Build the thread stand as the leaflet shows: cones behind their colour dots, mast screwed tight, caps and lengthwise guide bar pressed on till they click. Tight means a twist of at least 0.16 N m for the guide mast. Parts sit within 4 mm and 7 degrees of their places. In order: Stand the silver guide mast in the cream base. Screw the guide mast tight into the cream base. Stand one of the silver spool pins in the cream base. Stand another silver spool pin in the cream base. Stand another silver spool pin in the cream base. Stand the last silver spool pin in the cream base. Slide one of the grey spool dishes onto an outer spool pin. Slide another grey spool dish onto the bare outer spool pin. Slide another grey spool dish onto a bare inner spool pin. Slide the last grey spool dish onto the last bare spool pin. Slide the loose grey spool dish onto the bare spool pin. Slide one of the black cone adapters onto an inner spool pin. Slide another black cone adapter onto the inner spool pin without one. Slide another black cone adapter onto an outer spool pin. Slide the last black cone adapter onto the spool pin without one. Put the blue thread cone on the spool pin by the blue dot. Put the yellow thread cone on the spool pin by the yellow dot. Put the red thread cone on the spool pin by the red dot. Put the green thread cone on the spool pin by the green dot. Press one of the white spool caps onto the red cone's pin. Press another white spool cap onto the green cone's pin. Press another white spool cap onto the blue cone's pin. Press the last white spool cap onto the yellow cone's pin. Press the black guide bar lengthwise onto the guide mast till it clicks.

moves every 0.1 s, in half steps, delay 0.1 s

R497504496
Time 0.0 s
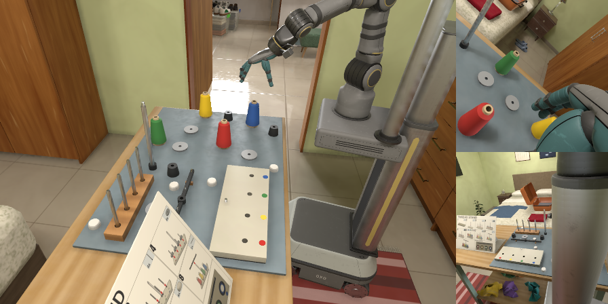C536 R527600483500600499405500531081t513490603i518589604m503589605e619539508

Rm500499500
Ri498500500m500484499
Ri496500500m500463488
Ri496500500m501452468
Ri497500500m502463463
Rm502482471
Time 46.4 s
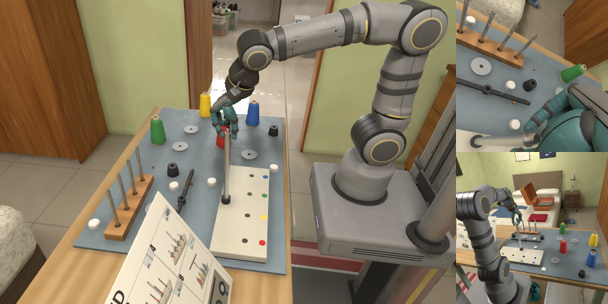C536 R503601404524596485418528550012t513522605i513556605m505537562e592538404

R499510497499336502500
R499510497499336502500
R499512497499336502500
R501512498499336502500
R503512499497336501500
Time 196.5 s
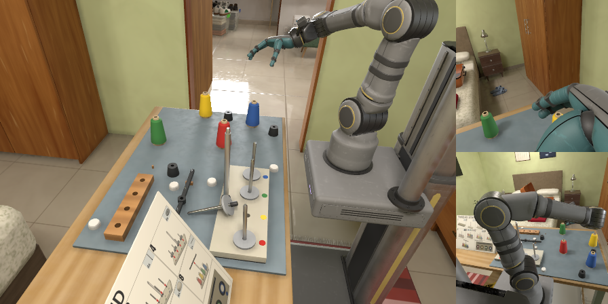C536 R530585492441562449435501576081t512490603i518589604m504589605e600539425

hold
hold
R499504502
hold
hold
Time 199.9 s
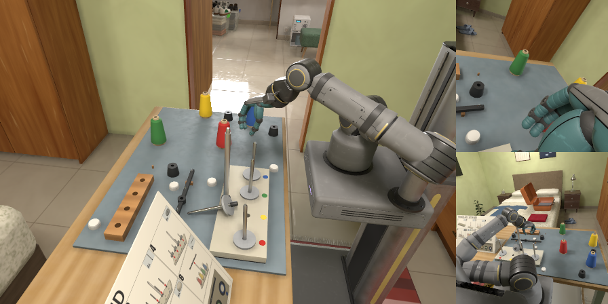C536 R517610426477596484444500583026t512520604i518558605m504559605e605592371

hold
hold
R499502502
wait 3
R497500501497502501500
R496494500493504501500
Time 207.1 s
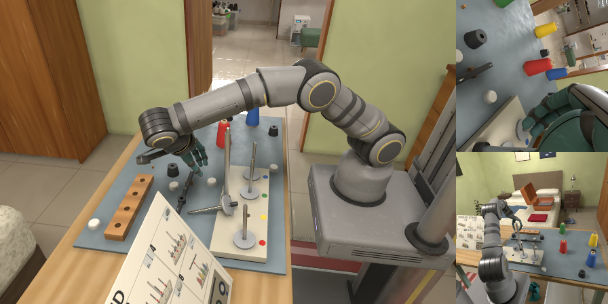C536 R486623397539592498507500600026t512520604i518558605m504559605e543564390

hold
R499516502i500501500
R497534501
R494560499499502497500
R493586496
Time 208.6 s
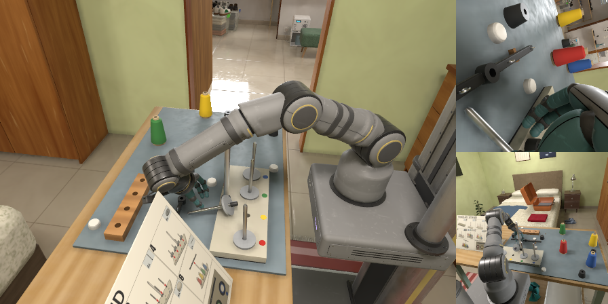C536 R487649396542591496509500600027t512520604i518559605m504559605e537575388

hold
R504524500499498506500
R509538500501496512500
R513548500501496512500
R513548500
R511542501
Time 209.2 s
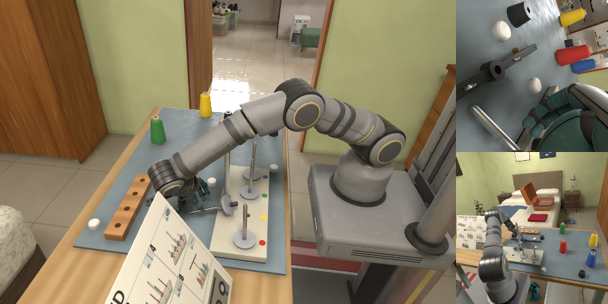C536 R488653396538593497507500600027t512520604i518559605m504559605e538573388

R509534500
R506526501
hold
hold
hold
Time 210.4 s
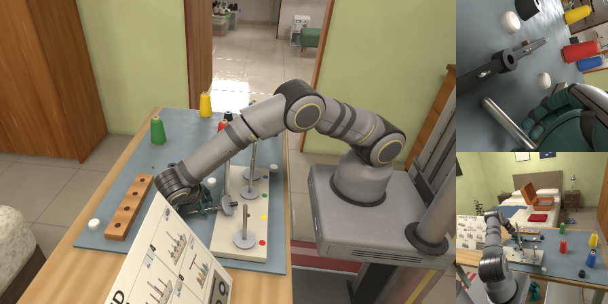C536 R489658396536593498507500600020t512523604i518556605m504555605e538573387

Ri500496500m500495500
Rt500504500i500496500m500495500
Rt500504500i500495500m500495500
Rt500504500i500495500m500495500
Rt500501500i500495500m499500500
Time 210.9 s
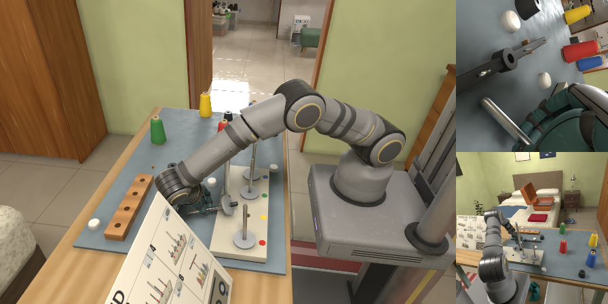C536 R489658396536593498507500600009t513528604i518550605m504548606e538573387

Rt500499500i500495500m500500499
Rt500502500i500499500m500498499
Rt501509497i500497498m500496498
Rt502515495i499494497m500494498
Rt502517494i499491496m500494498
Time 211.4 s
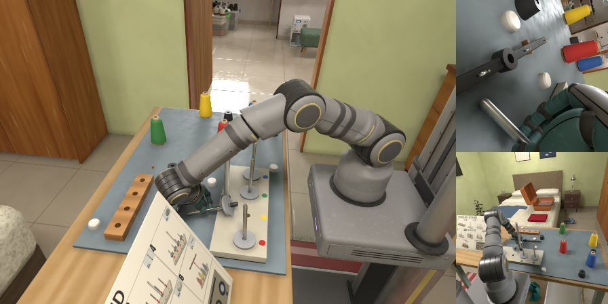C536 R489658396536593498507500600007t512528605i518547606m503547605e538573387

Rt501515495
Rt501514495
Rm501494497
hold
hold
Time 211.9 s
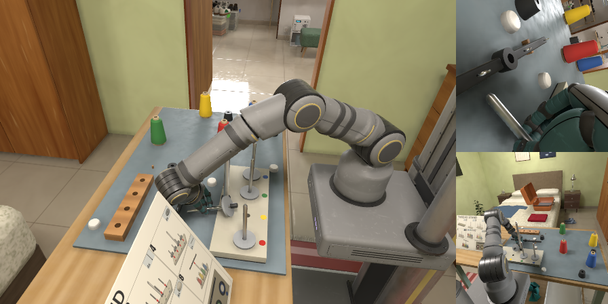C536 R489658396536593498507500600000t513535603i517544604m503544605e538573387

hold
Rt501503499i500498499m500502501
R501512503t500493501i501508501m499510502
Rt500484502i501515501m500514501
Rt500483502i501516501m500515501
R499512502i500511501m500511501
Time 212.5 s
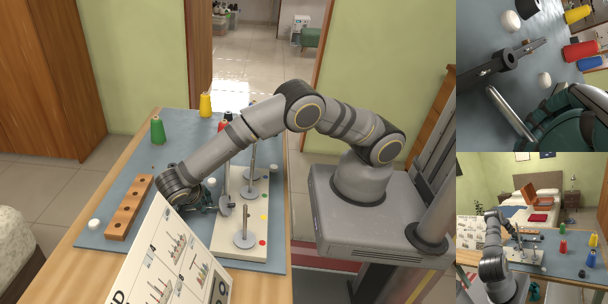C536 R489658396536593498507500600012t513528604i518553605m504552605e538573387

hold
Rt500497500m500503500
hold
hold
hold
R502512501
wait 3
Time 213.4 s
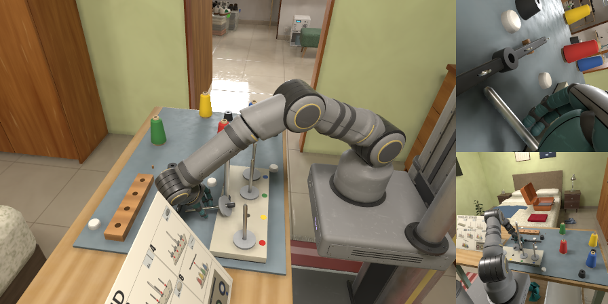C536 R489658396536593498507500600030t513518604i518561606m504561605e538573387

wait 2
R499508502
R496502503
R492492503
R488482503
R486470502
R486460502
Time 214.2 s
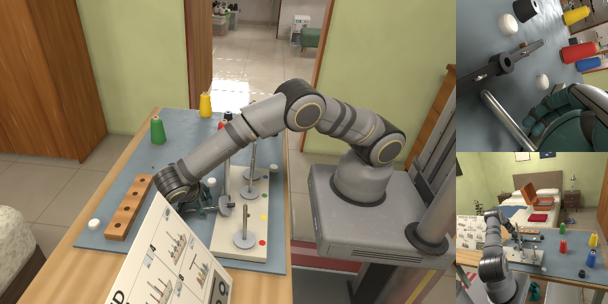C536 R488656396536593498507500600030t513518604i518561606m504561605e538573387

R486458502
R488462503
R492476503
hold
hold
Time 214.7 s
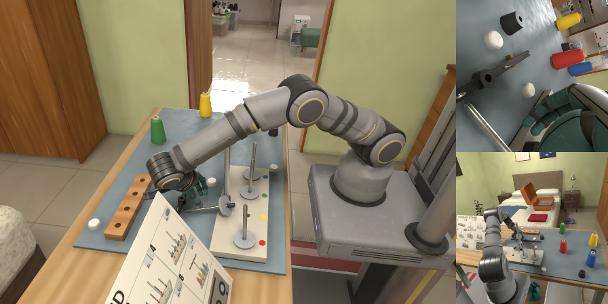C536 R486647396536593498507500600030t513518604i518561606m504561605e539571388

hold
hold
R496496503t500502500i500498500m500499500
R491478505t500503500i500497500
R483450507t500508499i500494499m500497500
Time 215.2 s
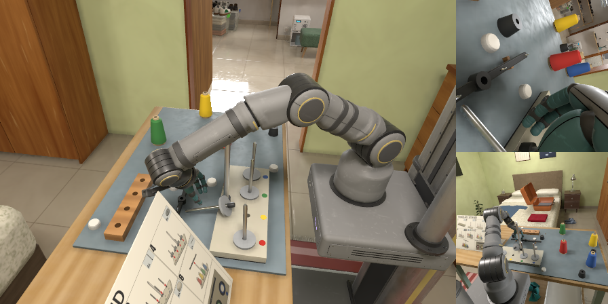C536 R485645396536593498507500600029t513519604i518560606m504560605e539571388

R478432509499496502500t500502500i500498500m500499500
R477428511500486504500t500499500i500501500m500499500
R480434510500472509500
R482438509501462512500
R484440510499456515500
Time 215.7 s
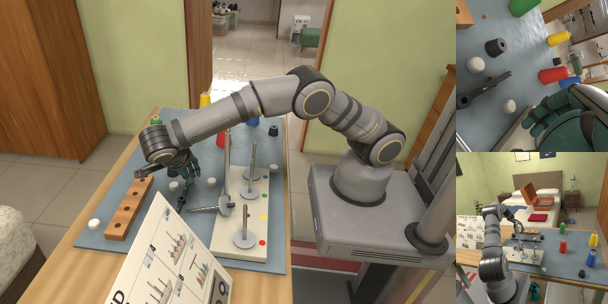C536 R481630398534594500498500600025t513521604i518558605m504559605e542567389

R486440511497454514500
R489440514497454514500
R491442518496454513500
R496442522495454515500
R499442524495454515500
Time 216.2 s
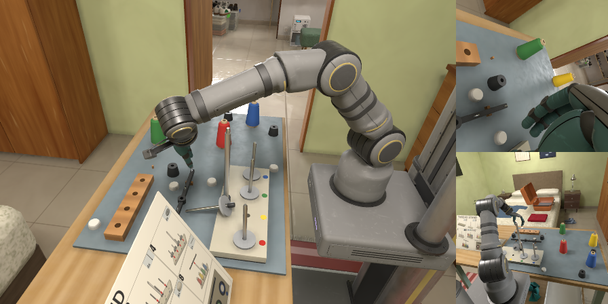C536 R478617400523597508467500595026t513520604i518559605m504559605e552555391

R501442525493452514500
R503442526493454514500
R504442529491454514500
R506444529489454513500
R507444532490454511500
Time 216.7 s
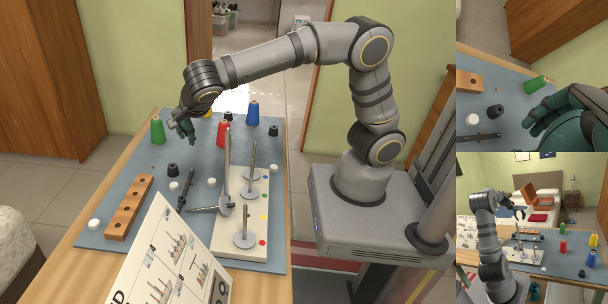C536 R478603405511599508439500580026t513520604i518559605m504559605e566545397

R507446532490454511500
R507450530488456510500
R508456529489462508500
R506464525492468507500
R504474520493474505500
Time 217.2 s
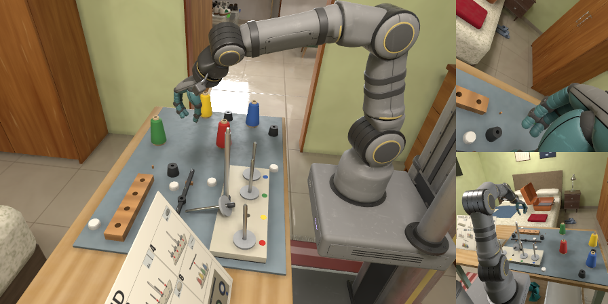C536 R480591410503600503419501558026t513520604i518559605m504559605e578540402

R502484514496482505500
R502496510496488503500
hold
R500510504
hold
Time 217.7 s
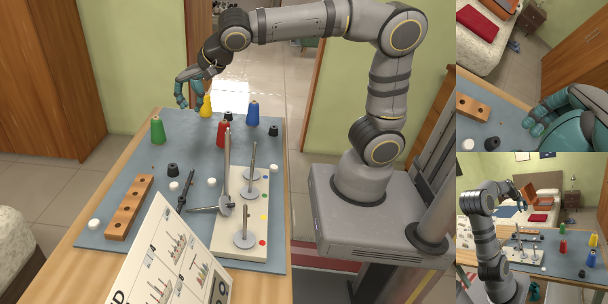C536 R480587412500600500413500549026t513520604i518559605m504559605e582539403

hold
hold
B500499500
B500492500
B500478500
B500463500
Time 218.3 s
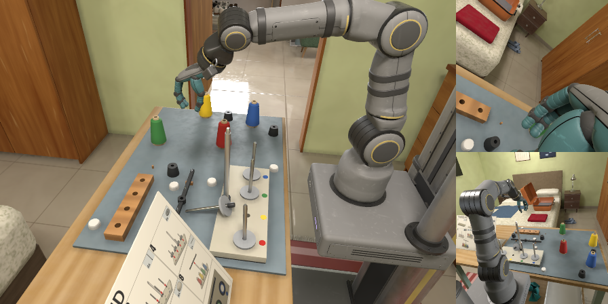C536 R480587413500600500413500549026t513520604i518559605m504559605e583539404

B500451500
B500445500
B500443500
B500447500
B500456500
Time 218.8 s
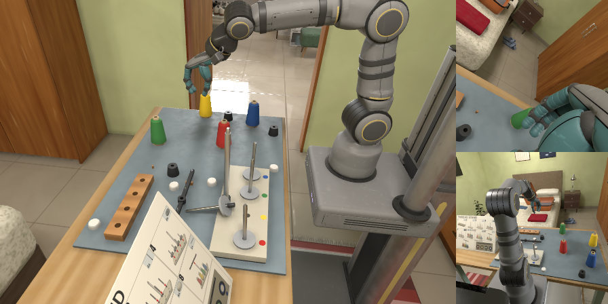C536 R483588439500600500413500549026t513520604i518559605m504559605e586539430

B500468500
B500483500
hold
hold
hold
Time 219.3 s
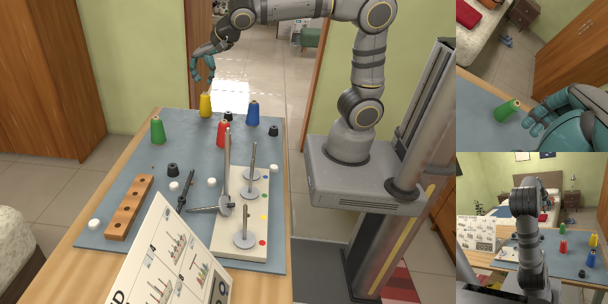C536 R485588454500600500413500549026t513520604i518559605m504559605e587539444

hold
hold
hold
R499502502
R500502500500498500500
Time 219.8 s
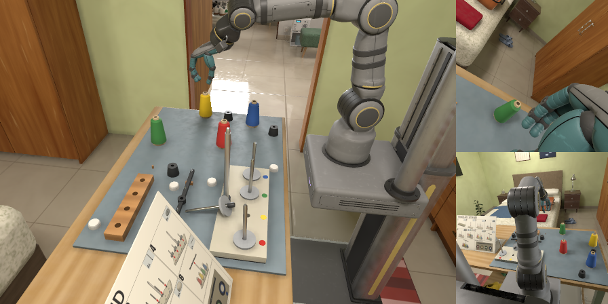C536 R485587453500600500413500549026t513520604i518559605m504559605e587539444

R502504496504494497500
R503510490508484493500
R502512481515472487500
R505512471522460482500
R509512464531448477500
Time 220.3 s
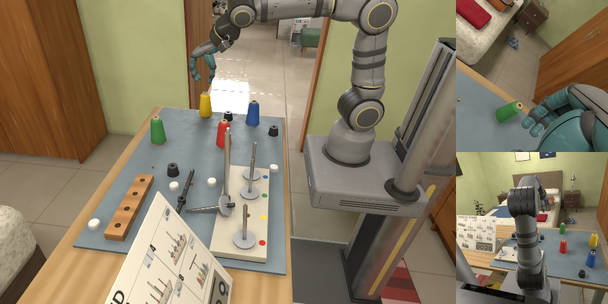C536 R485586451504600505409501541026t513520604i518559605m504559605e587539444

R511512454537434474500
R514510449542422469500
R516508445546412465500
R516506439552402461500
R516502435556392458500
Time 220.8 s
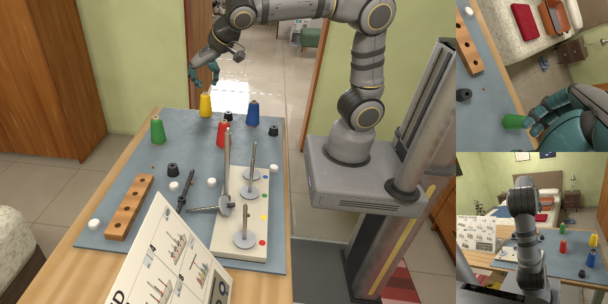C536 R488585443513592536401516495026t513520604i518559605m504559605e586539442

R517500433559386457500
R517496428561378456500e487504476
R518494426562374455500
R515492423562370455500
R514490420561368456500
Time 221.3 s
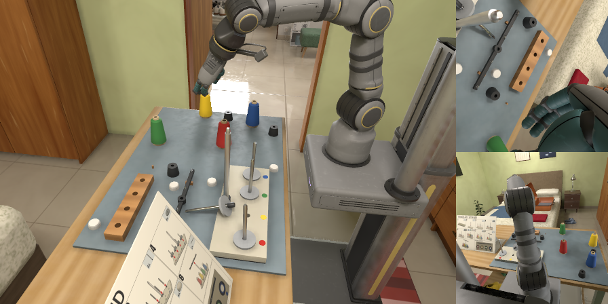C536 R491582430490567573439555442026t513520604i518559605m504559605e583540439

R515490418561368456500
R516490417559370457500e493506474
R517492415557374461500e494506471
R519494416552380461500
R520496418549386464500
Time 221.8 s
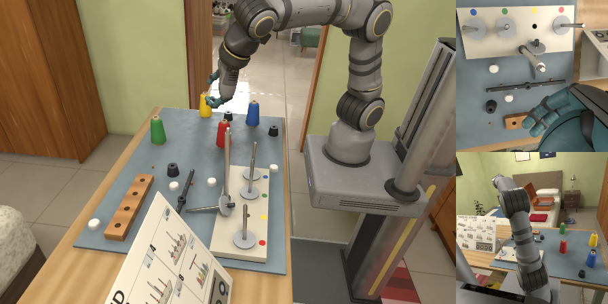C536 R493577413441547566513586450026t513520604i518559605m504559605e581541434

R522498424544396468500
R521502430539406470500
R522504437535416475500e501504480
R519506447528428478500e502504481
R517508457524442483500
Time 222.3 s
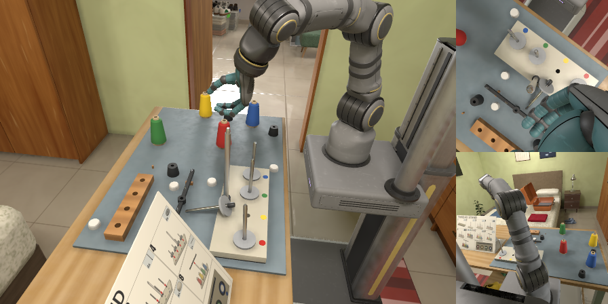C536 R496575397418548530550586499026t513520604i518559605m504559605e580542430

R513508469518456486500
R510502480512472490500
hold
hold
hold
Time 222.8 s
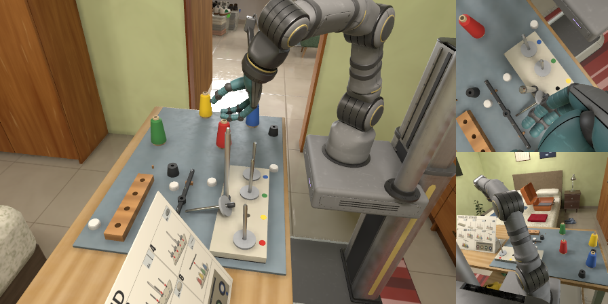C536 R498576391416553515555581520026t513520604i518559605m504559605e580543428

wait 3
R499500502
R499498502
R498494504
hold
hold
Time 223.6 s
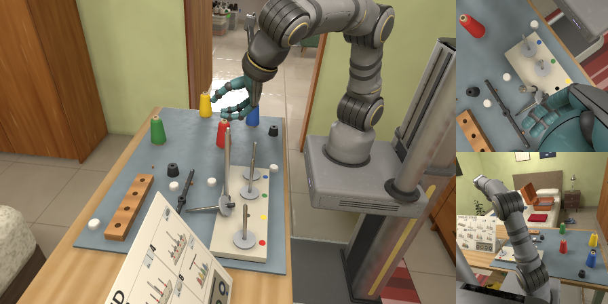C536 R498575391416553515555581520026t513520604i518559605m504559605e580543428

hold
hold
R507518504
R514536503
R526560502
R535578501
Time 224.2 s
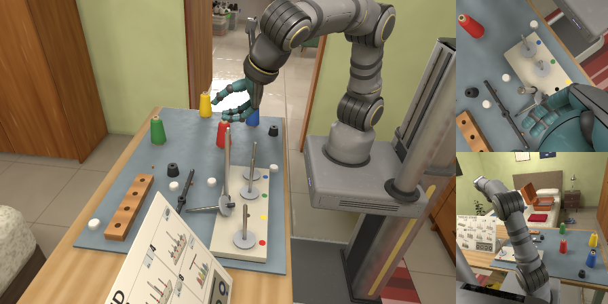C536 R499577391416553515555581520026t513520604i518559605m504559605e581543428

R539592501
R542598500
R542602500
R542604500
R537608502
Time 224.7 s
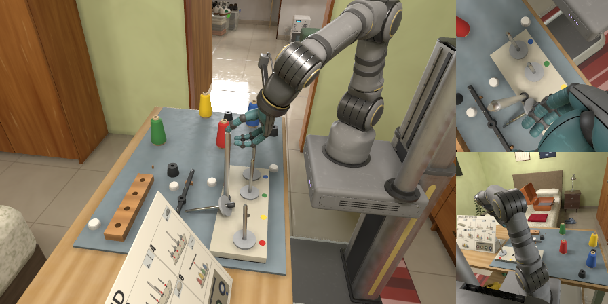C536 R507594391416552515554581520026t513520604i518559605m504559605e585541431

R534608503
R529618505
R522620506
R513620506
R505620507
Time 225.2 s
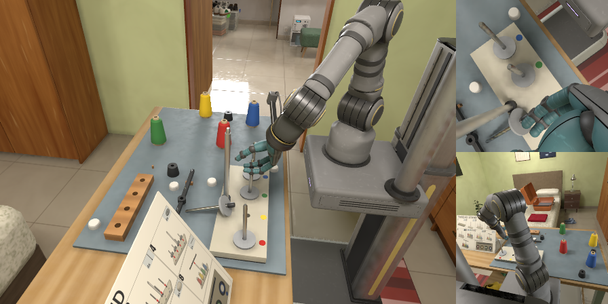C536 R513615391416552515554581520026t513520604i518559605m504559605e586541431

R501620507
R498620508
R496616507500498500500
R496606507
R499592506e474522463
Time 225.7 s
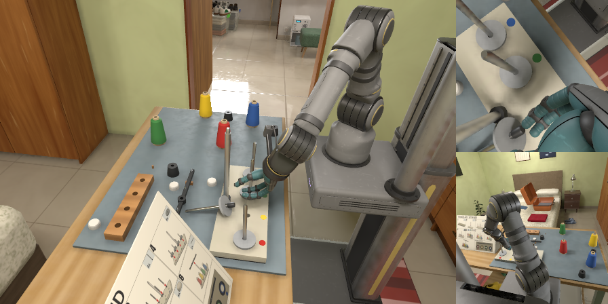C536 R513637392416552515554581521026t513520604i518559605m504559605e579544425

R500564504
R501540503
hold
hold
hold
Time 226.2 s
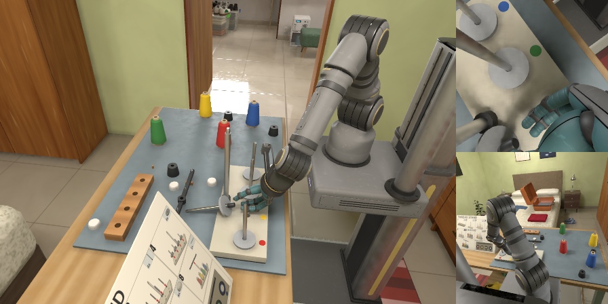C536 R513647392416552514554581521026t513520604i518559605m504559605e575548419

hold
R489508504
R479514506
R472518507
R471520506t500502500i500497500m500497500
R475518506t500504500i500494500m500495500
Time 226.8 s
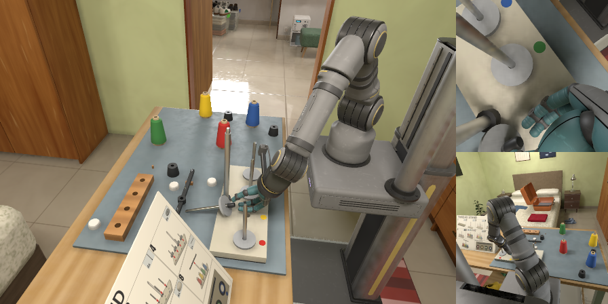C536 R511648393416553515554581521026t513520604i518559605m504559605e573549418

R480514504
Rt500504500i500494500m500495500
Rt500503500i500494500m500495500
Rt500503500i500494500m500495500
Rt500503500i500494500m500495500
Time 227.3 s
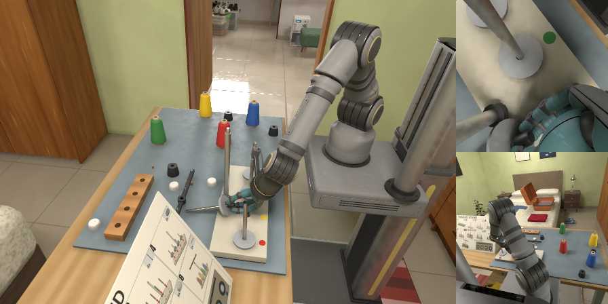C536 R507651393416553514555581521014t513525604i518551606m504552605e571551417

Rt500504500i500493500m500495500
Rt499500500i500495500m500497500
R499502502t500503499i500497498m500499499
Rt501508497i499495497m500499498
Rt502512496i499495497m500498498
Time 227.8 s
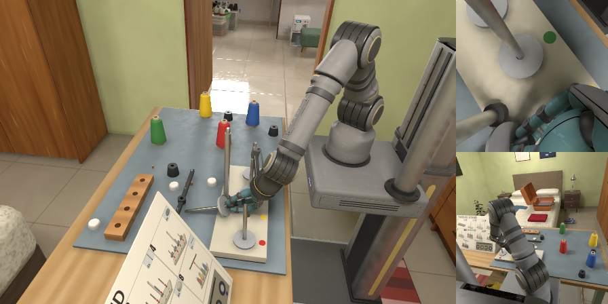C536 R507651393416553514554581521009t512525605i518545606m504548606e571551417

Rt501510497i499496498
Rt501506498m500498499
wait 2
R499500502502498496500
R498496499504498493500
R498490499506496487500
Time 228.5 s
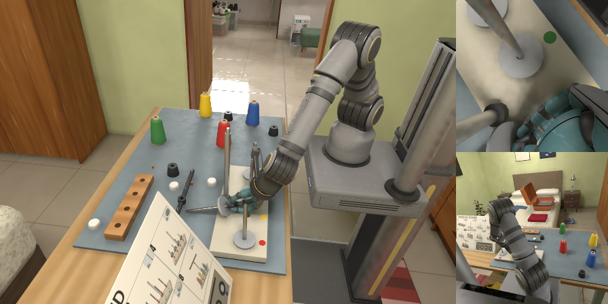C536 R507651393416553514555581521007t513527604i517545605m503548605e571551417

R496486498510494485500
R496482498511492481500
R497480496512492479500
R495476496514490476500
R495476496515490474500
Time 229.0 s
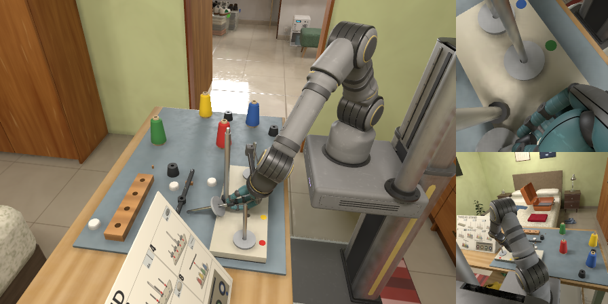C536 R507648393421560515562573528007t513527604i517546605m503548605e569551418

R494474495513490473500
R494474495510492471500
R492474494507494472500
R489474495505496471500
R487474494502498472500
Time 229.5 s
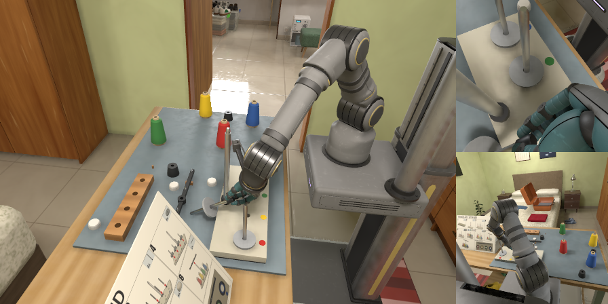C536 R506643391433572516572558538007t513527604i517546605m503548605e565553418

R487476496501500471500
R485476495500500473500
R484478497500500473500
R482478496498500472500
R481478498496502471500
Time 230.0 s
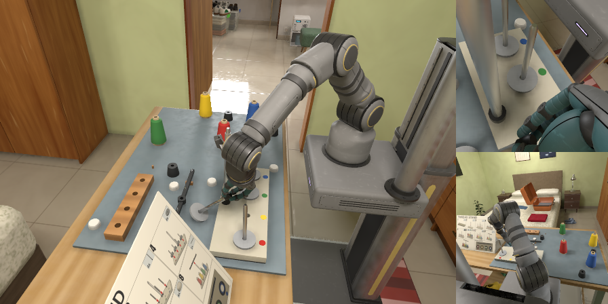C536 R504638390448584516581543539007t513527604i517546605m503548605e560557418

R480480499493508472500t500506499i500496499
R480482499490512475500
R479482503487516476500
R480484504486518478500
R480486504486518478500
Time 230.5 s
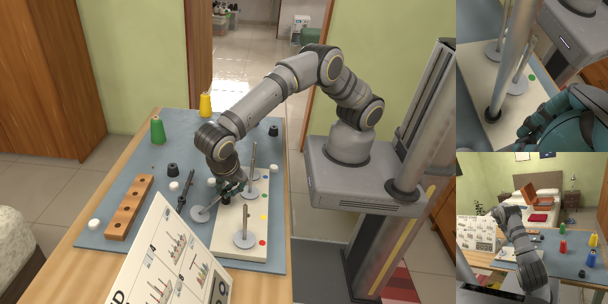C536 R501634389465592514590529533007t513527604i518546606m503548605e553564418

R482488505487516480500
R485490504489516481500
R487492505490514484500
R488494505492514485500
R488494505493512488500
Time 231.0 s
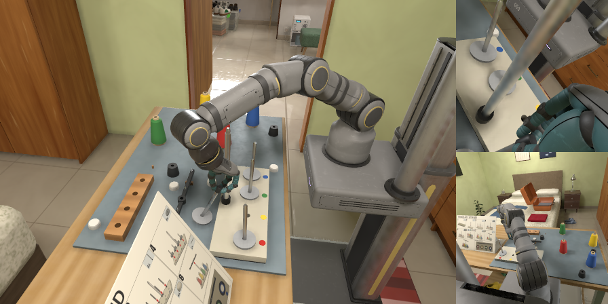C536 R498631389479597510596519520007t513527604i518546606m503548605e547571419

hold
hold
hold
R501502503498500499500
hold
